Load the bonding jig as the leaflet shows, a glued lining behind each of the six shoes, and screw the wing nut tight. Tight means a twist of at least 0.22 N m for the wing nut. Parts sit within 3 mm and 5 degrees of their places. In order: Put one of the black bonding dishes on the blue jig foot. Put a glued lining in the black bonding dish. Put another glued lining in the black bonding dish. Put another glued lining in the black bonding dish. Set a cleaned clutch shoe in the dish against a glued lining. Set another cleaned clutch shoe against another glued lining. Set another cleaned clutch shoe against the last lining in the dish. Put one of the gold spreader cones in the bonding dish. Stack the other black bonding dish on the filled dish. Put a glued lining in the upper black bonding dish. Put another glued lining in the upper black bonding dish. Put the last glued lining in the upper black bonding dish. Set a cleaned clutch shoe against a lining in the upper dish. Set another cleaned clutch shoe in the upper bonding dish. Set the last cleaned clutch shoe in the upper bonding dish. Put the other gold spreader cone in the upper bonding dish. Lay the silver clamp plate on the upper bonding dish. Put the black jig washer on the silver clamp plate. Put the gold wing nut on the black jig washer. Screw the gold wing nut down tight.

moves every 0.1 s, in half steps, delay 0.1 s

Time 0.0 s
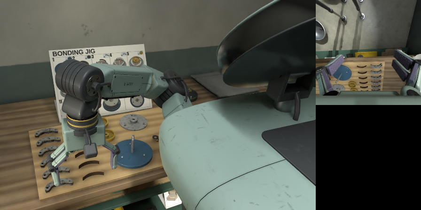C532 R461630372500600500408500460120e509606439

hold
B503498500
B512491500
B523482500
B535473500
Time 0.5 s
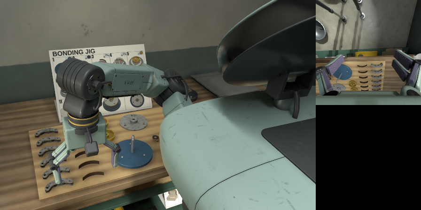C532 R462630377500600500408500460120e510606444

B544468500
B549464500
B551462500
B549462500
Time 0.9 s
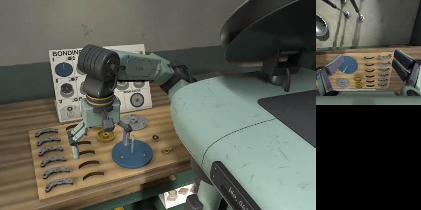C532 R467630398500600500408500460120e514606461

B545466500
B538472500
B529479500
B517487501
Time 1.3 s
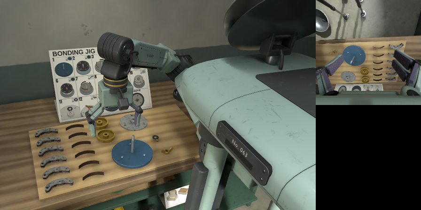C532 R473630421500600500408500460120e521606488

hold
hold
hold
hold
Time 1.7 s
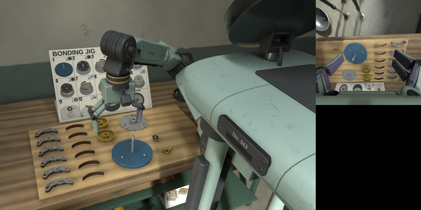C532 R473630422500600500408500460120e521606489

hold
hold
R498500510502500501500e510494502
R496502522e525486503
R492502542506500502500e549472506
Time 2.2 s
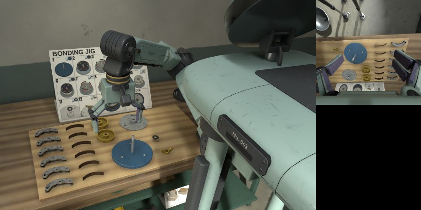C532 R473630423500600500408500460120e522606489

R488500560509500504500e568458503
R482500579510500506500e580450499
R478502590510500506500
R476504596513500505500e544498508
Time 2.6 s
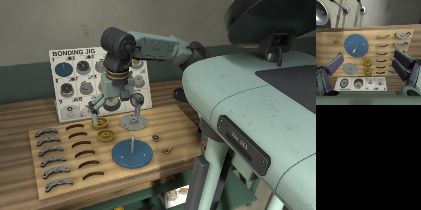C532 R470630437497600507408500460120e537598490

R477506594515500506500
R478504595514500508500e546486498
R482504596514500508500
R480504595515500506500e534496500
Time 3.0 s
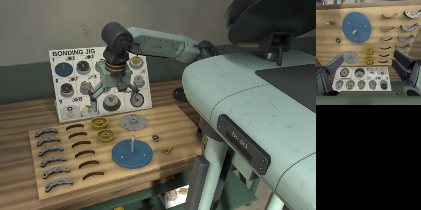C532 R465631457493599515408500460120e545597491

R477506592515500506500
R477506594514500508500
R478506596514500508500
R479506593515500506500
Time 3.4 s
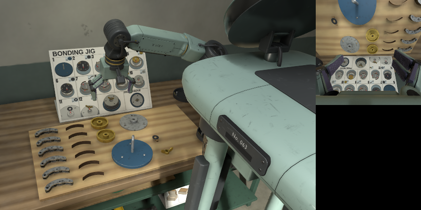C532 R461632476489596524408500460120e549599492

R477508594515500506500
R477508592514500508500
R478508595514500508500
R480508597514500508500
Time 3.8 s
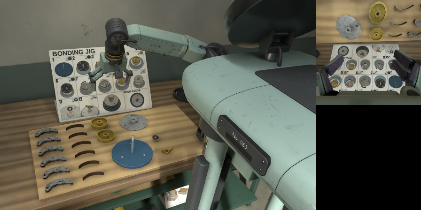C532 R457634496486593534408500460120e551601493

R478506595514500508500
R478504596514500508500
R477502594515500506500e490526509
R478502586513500505500
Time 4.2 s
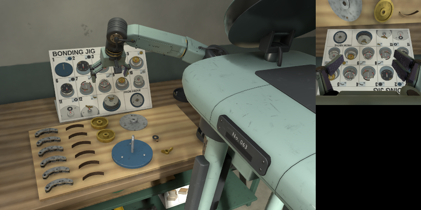C532 R453635516482589542408500460120e551604494

R480502569510500506500
R488500547509500505500
R492500527
R496500511504500501500
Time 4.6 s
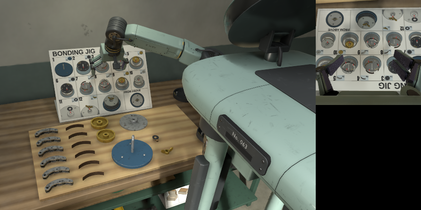C532 R450635529479586548408500460120e549606495

hold
hold
hold
hold
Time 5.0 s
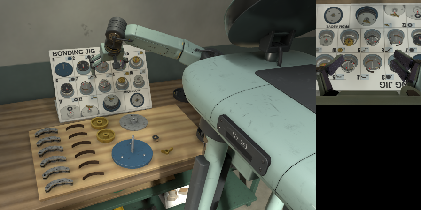C532 R449635530479585549408500460120e549606495

hold
R498500499
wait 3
R504502491498502499500
R509504482494506500500
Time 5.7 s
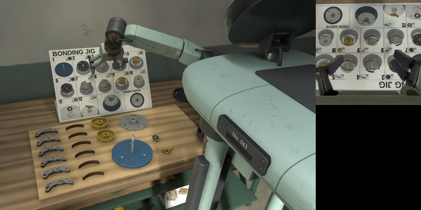C532 R449635529479585548408500461120e549606495

R517506468490512498500e501504503
R525508456486518497500
R530512439482522497500
R536516430478526496500
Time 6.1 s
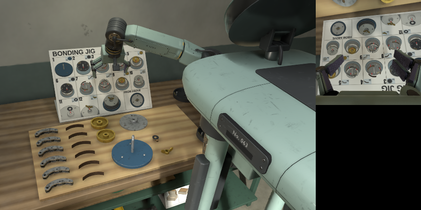C532 R453637522485589543405498469120e549607495

R537514426476528495500
R538514425477528493500e505486493
R538512425477528493500e511472489
R536512424476528495500
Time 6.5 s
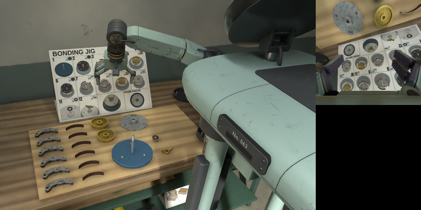C532 R462640505496595529400498491120e552604494

R534512429480530497500
R532516435483532500500
R529516441489534502500
R527516446490534503500
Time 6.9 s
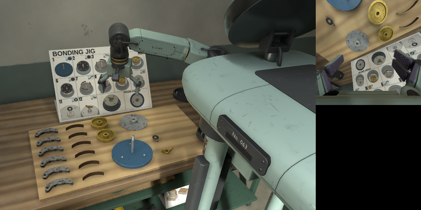C532 R468643491501598519401498513120e555603493

R529520447490536503500
R528520449490536503500
R526518448492534503500
R523516445492534503500
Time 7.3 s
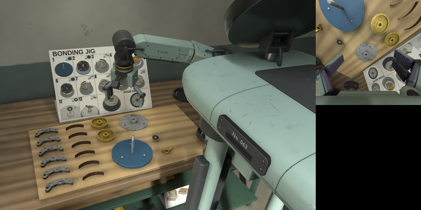C532 R474647480503599513408497538120e559603493

R525516445492534503500
R526518444492536503500
R527518446492534503500
R525516445490534503500
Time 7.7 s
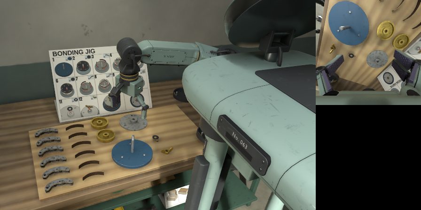C532 R479650469502600508420497560120e563602492

R525516447490534503500
R525516447492534503500e516512502
R520514454494530504500
R517512462492526503500
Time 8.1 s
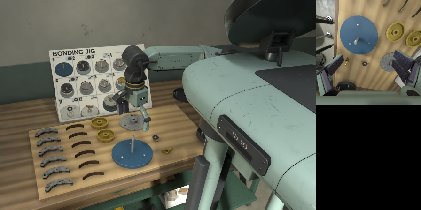C532 R484654458501600503436498577120e566603492

R513510473495520502500
R508508484497512501500
R504504491
R501502498498502499500
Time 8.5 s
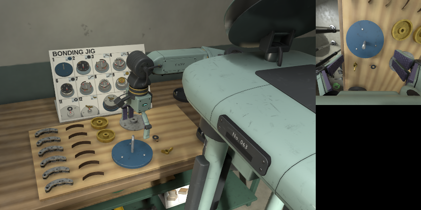C532 R486655454500600501445499583120e568603492

R500500500
hold
R502500501500500500497
R509500505
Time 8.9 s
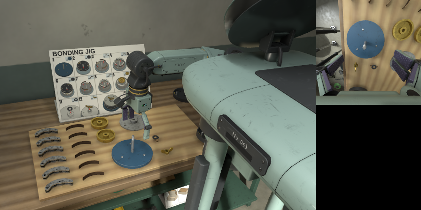C532 R486655454500600500445500584119e568603492

R521500512500500500488
R538502523
R557504535500500500481
R570502546
